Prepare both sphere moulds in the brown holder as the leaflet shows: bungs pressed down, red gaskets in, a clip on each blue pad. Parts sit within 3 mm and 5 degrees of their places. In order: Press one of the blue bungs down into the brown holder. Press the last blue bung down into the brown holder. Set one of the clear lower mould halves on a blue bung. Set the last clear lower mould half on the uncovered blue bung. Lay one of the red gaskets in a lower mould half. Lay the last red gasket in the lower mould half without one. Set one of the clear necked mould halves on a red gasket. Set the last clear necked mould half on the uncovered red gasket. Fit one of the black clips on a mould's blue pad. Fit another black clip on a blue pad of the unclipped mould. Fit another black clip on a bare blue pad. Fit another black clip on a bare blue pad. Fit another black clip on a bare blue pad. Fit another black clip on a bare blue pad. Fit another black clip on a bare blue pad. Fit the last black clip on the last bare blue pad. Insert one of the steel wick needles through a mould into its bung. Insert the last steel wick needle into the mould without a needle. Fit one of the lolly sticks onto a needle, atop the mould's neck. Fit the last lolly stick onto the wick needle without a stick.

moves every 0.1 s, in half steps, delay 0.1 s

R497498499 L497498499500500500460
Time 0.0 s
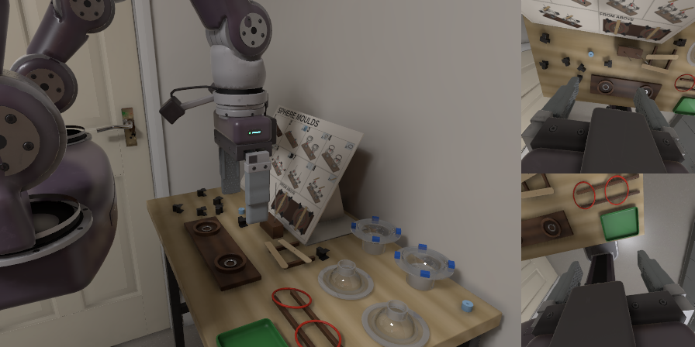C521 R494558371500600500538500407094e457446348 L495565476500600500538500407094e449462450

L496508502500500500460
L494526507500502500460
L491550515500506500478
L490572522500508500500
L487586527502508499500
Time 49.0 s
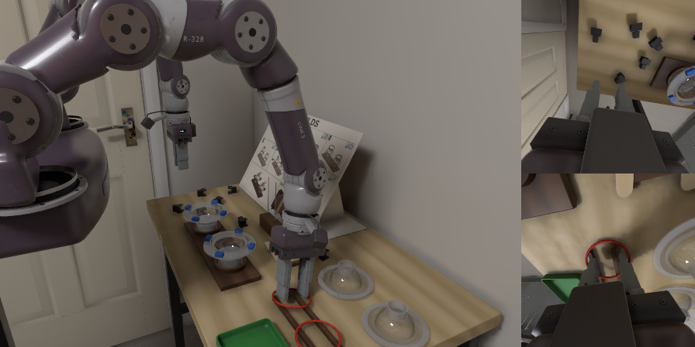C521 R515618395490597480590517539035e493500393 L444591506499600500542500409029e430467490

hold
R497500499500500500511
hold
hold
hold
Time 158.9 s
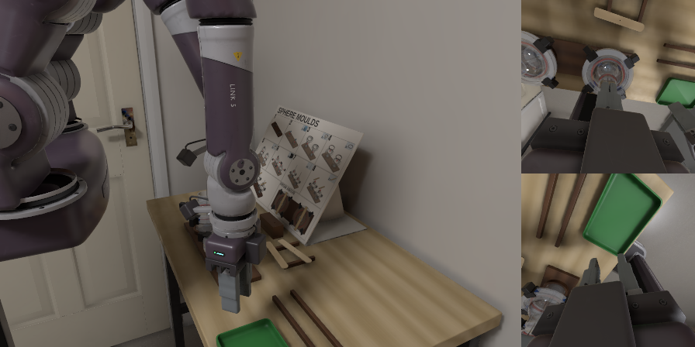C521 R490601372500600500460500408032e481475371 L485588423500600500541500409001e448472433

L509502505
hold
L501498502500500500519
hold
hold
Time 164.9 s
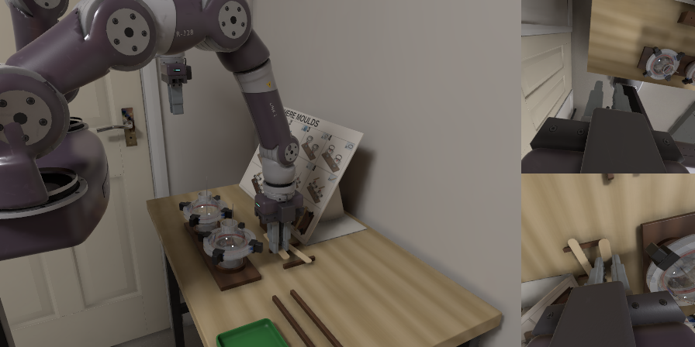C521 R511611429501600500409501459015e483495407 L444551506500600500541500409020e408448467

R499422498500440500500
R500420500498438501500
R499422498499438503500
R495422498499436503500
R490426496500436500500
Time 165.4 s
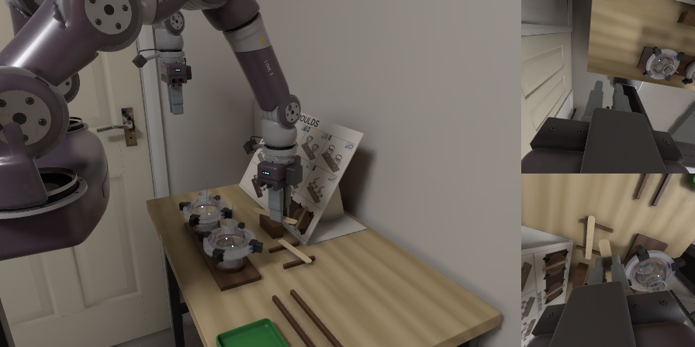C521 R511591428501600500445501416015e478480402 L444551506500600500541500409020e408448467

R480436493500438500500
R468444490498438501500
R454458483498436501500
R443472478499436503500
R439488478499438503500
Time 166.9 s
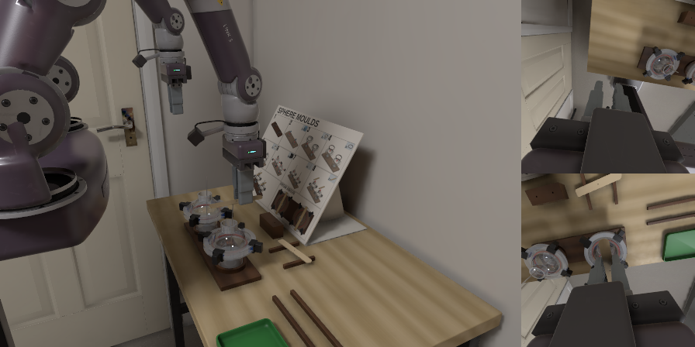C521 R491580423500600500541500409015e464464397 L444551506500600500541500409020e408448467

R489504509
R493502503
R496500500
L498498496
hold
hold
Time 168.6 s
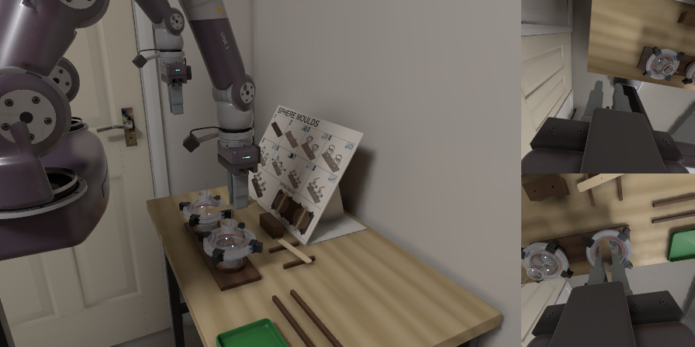C521 R488584424501600500542499409015e464466400 L444551506500600500541500409020e408448467

R491524495
R497530497
R499530498
R499524498
R497516497
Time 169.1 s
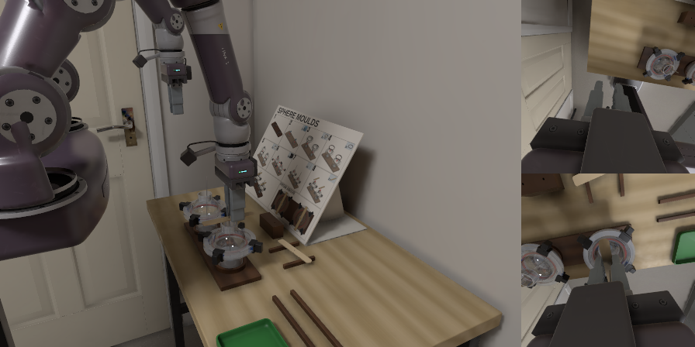C521 R488592424500600500542499409015e467471403 L444551506500600500541500409020e408448467

R497506497
R498502496500500500517
R499500498
hold
hold
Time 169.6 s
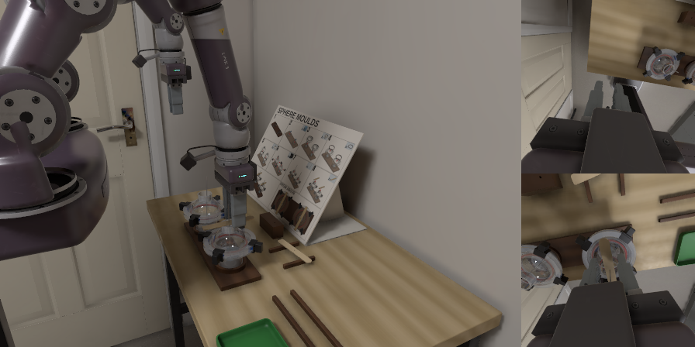C521 R487593424500600500542500409032e467472403 L444551506500600500541500409020e408448467

hold
hold
R499478498
R499456498
R499440498
R499436498500504500500
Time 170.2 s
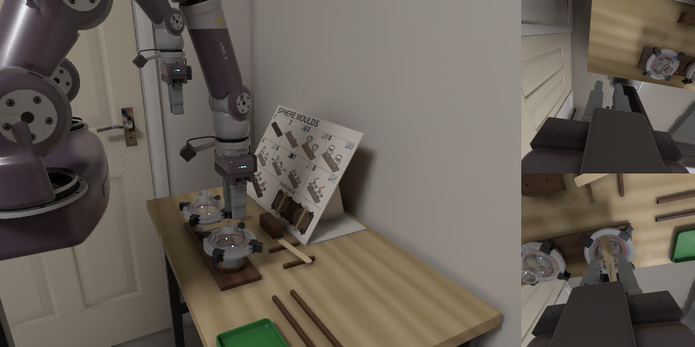C521 R487587424500600500542499409032e465468401 L444551506500600500541500409020e408448467

R509446501500522500500
R520468502501542502500
R540496507501556502500
R555520512500562500500
R567538515500564500500
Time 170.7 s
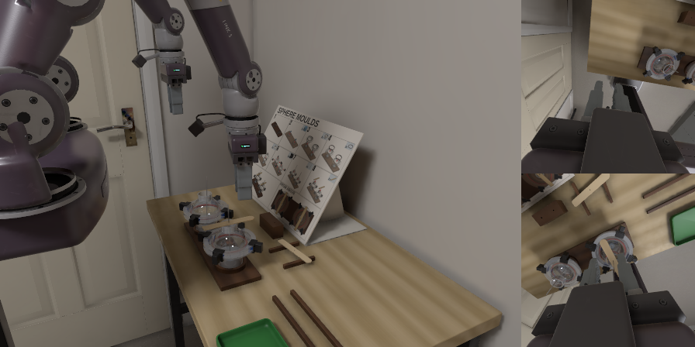C521 R495579426500600500504500400032e466466398 L444551506500600500541500409020e408448467

R572546516500564500500
R576550516501566497500
R576552516501566497500
R571556514501566497500
R566558513501566497500
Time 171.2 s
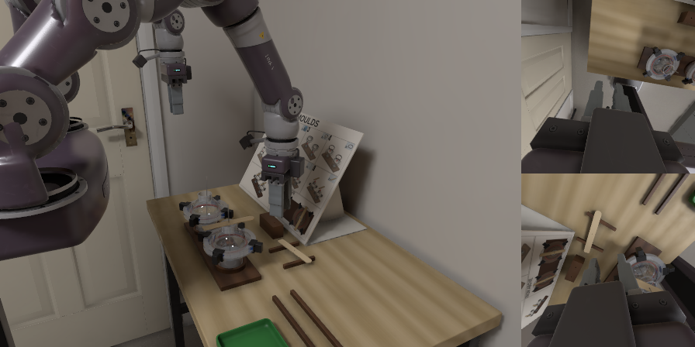C521 R513592430499600499451499413032e477479402 L444551506500600501541500409020e408448467

R546566511501564497500
R526572506501558497500
R510562502501540497500
R502546499501520497500
R497524499
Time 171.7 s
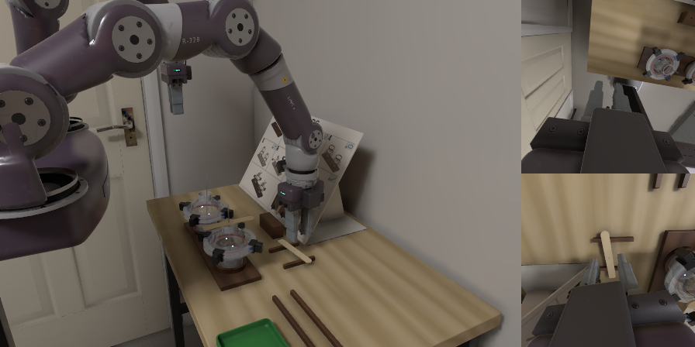C521 R522609432499600499416499446032e486497405 L444551506500600500541500409020e408448467

hold
hold
hold
R501514497
R502530499502500499500
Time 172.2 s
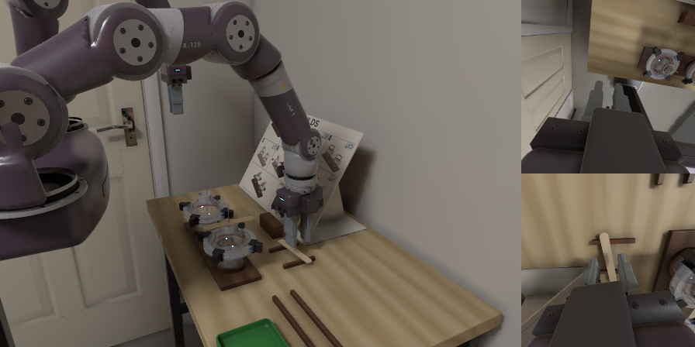C521 R522612432500600499416500446032e487501406 L444551506500600500541500409020e408448467

R501534497
R499528498
R499518498
R497510499
hold
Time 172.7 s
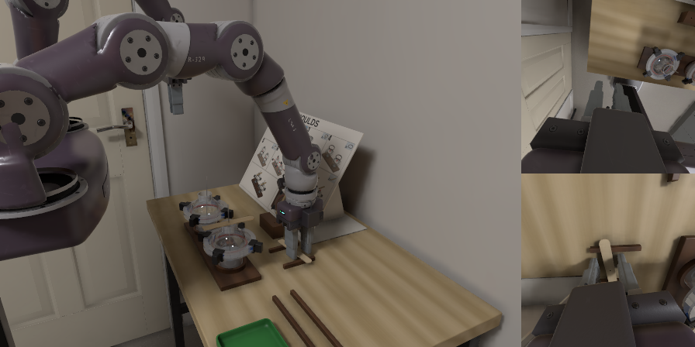C521 R523619432500600500415500447032e488506406 L444551506500600500541500409020e408448467

hold
R499498498500500500468
hold
hold
hold
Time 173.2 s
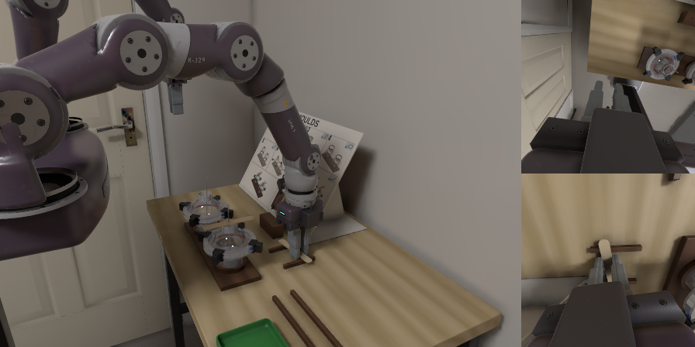C521 R522619433500600500415500447015e488507407 L444551506500600500541500409020e408448467

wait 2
R499484498
R499468498500498500500
R496446500500482500500
R485430500500464500500
R467420505500452500500
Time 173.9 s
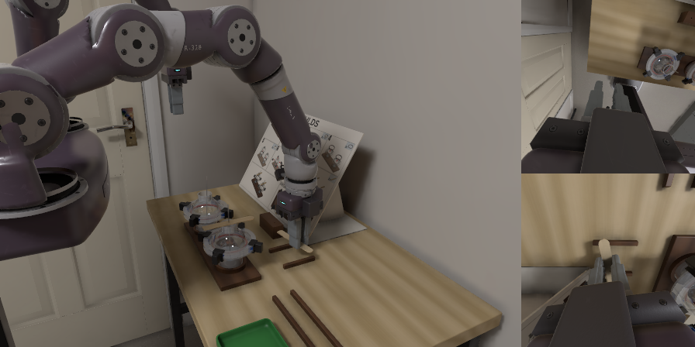C521 R522609433501600501423501436015e486497406 L444551506500600500541500409020e408448467

R446420510498444501500
R427434513499444503500
R414446518499446503500
R410454524499446503500
R413456530499446503500
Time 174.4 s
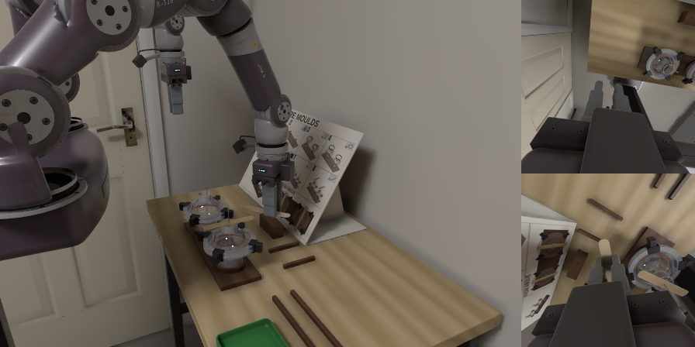C521 R505593437501600501459501409015e475482406 L444551506500600500541500409020e408448467

R416456537499446503500
R420454547499446503500
R426454557501446502500
R432458561501448502500
R437466561501448502500
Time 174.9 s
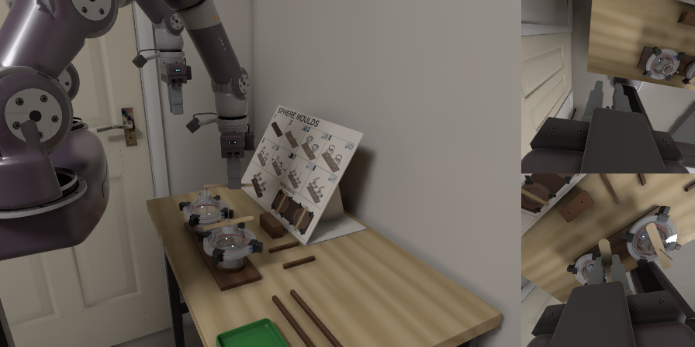C521 R485581450501600500508500400015e460472410 L444551506500600500541500409020e408448467

R443478556501452502500
R460498539500462500500
R478516520500474500500
R490516508
hold
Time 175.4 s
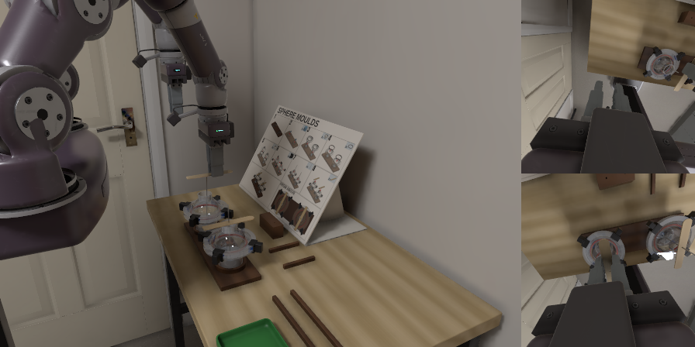C521 R474580460500600500540500409015e453473416 L444551506500600500541500409020e408448467

hold
hold
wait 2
R494500502500498500500
R490500506
R489500509
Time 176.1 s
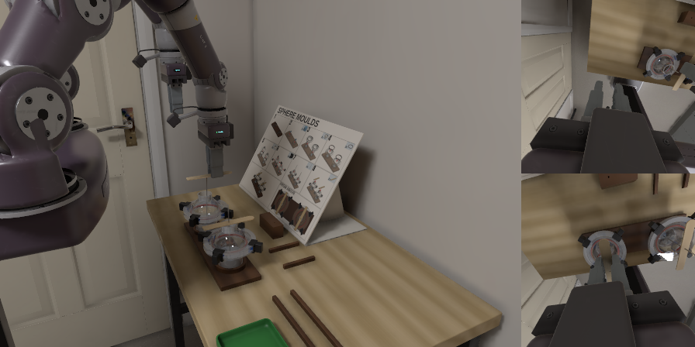C521 R473581461500600500541500409015e452474417 L444551506500600500541500409020e408448467

R489500509
R492500506
hold
hold
hold
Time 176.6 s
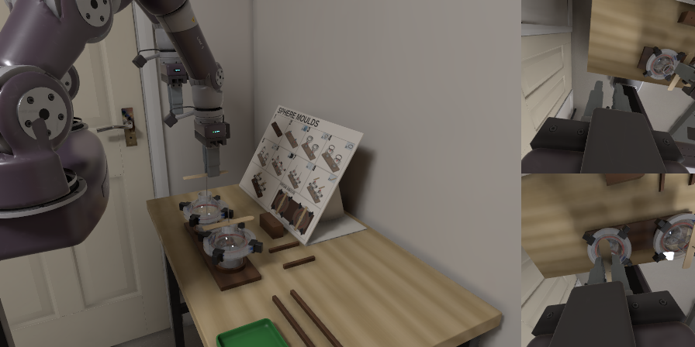C521 R472581463500600500541500409015e452475418 L444551506500600500541500409020e408448467

hold
R500504496
R500508496
R499508498
R499508498
hold
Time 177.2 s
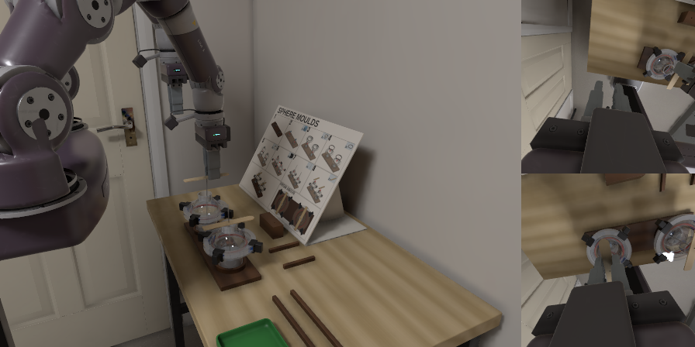C521 R472583463500600500541500409015e452476419 L444551506500600500541500409020e408448467

hold
hold
hold
R491504495
R486510493
R489518494
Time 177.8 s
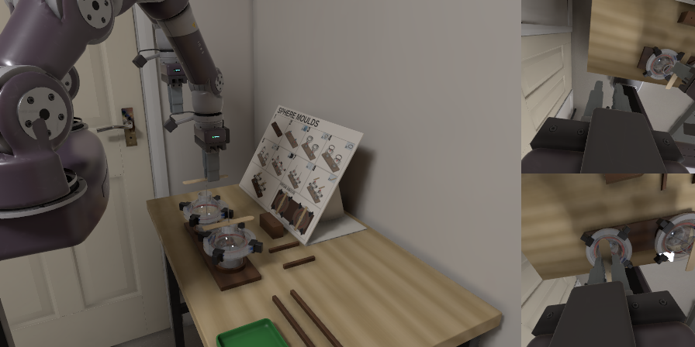C521 R471585463500600500541500409015e452476419 L444551506500600500541500409020e408448467

R494524496
R497528497
R497528499
R497522499
R498516496
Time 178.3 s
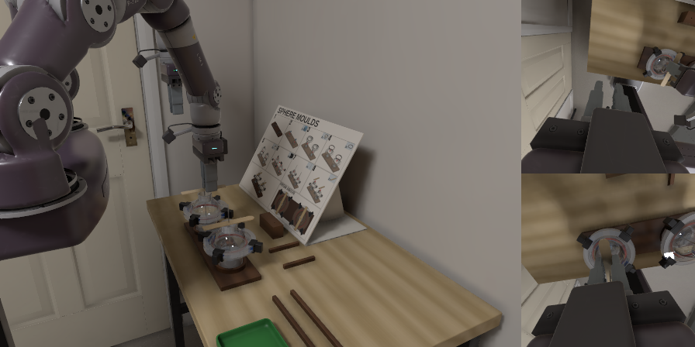C521 R470591463500600500541500409015e452480421 L444551506500600500541500409020e408448467

R499506498
R499500498500500500517
hold
hold
hold
hold
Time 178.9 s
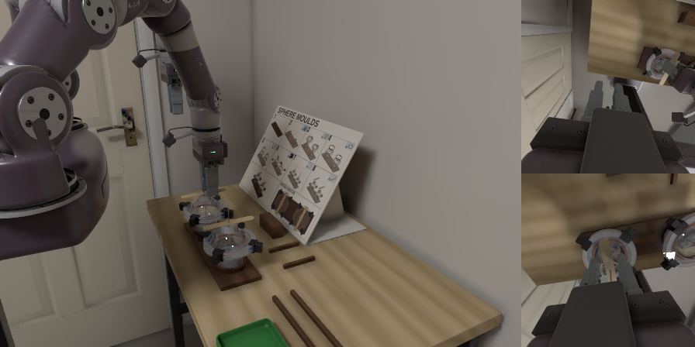C521 R470593463500600500541500409032e452481422 L444551506500600500541500409020e408448467

hold
R499478498
R499456498
R499438498
R499434492500500500528
R504438472
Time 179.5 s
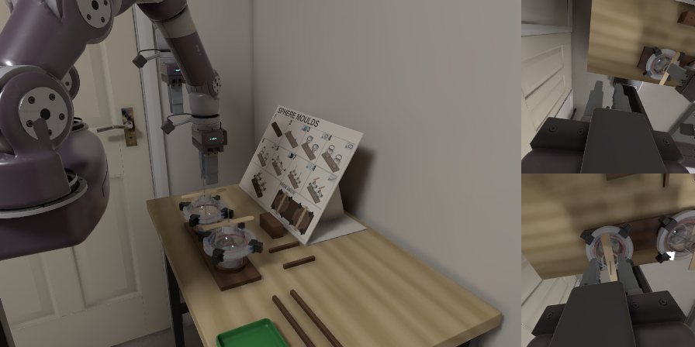C521 R470581462500600500541500409047e451474418 L444551506500600500541500409020e408448467

R510448450500500500500
R516470424
R521490400e515458453 Le500502500
R524500390
R525504388
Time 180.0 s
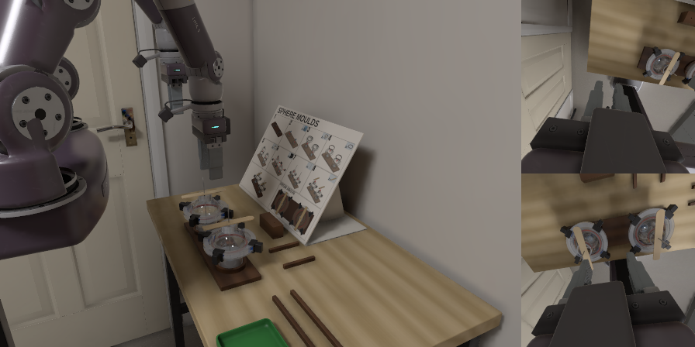C521 R474574442500600501541501409060e453462405 L444551506500600500541500409020e408448467

R524506390
R525504390
R525504388
R525506390
R525506390
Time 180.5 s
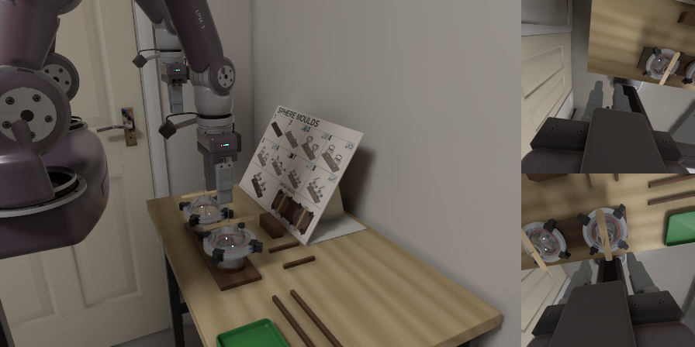C521 R481576414500600501541501409060e458457390 L444551506500600500541500409020e408448467

R524506390
R523506389
R521506389
R522506391
R522506398
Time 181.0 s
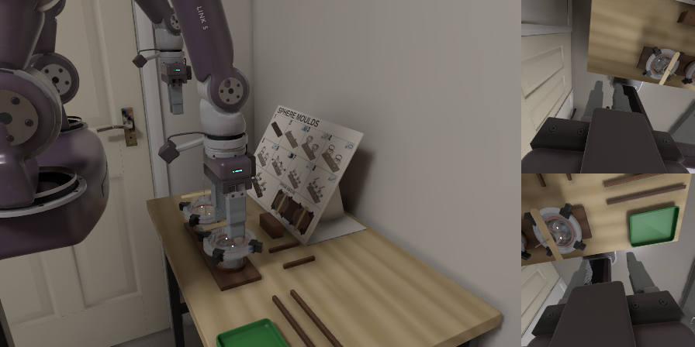C521 R488578385500600501541501409060e464456375 L444551506500600500541500409020e408448467

R516504420
R510502442
R504500468
hold
hold
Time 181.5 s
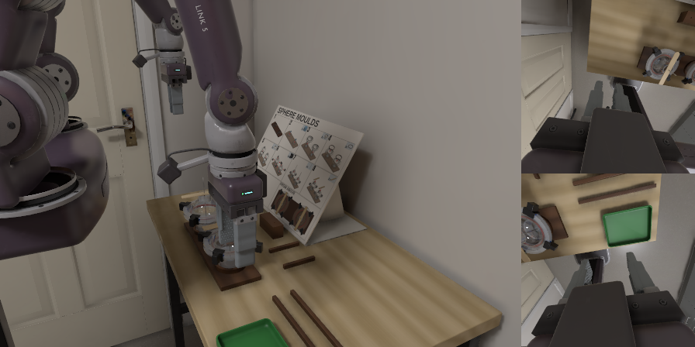C521 R490578372500600501541501409060e466456367 L444551506500600500541500409020e408448467

hold
hold
hold
hold
hold
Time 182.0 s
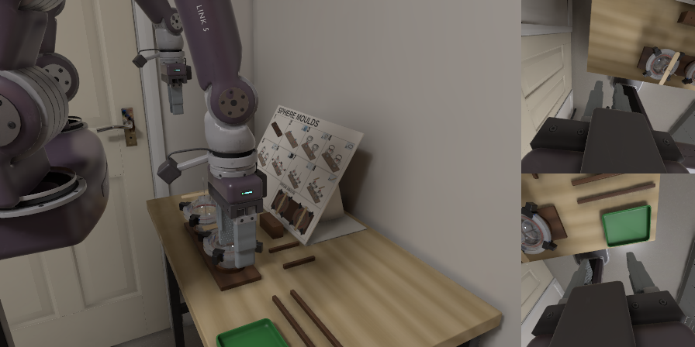C521 R490578372500600500541500409060e466456368 L444551506500600500541500409020e408448467

hold
hold
hold
hold
hold
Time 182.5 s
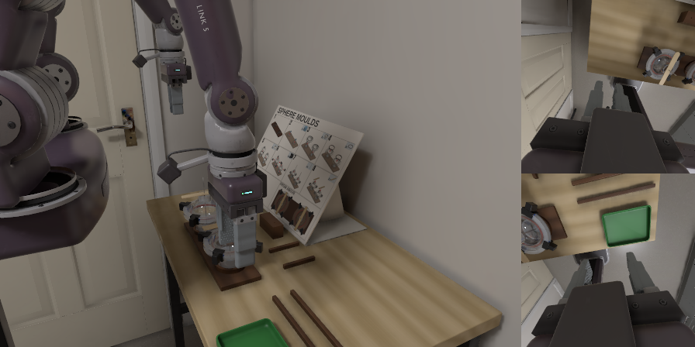C521 R490578372500600500541500409060e466456368 L444551506500600500541500409020e408448467

done
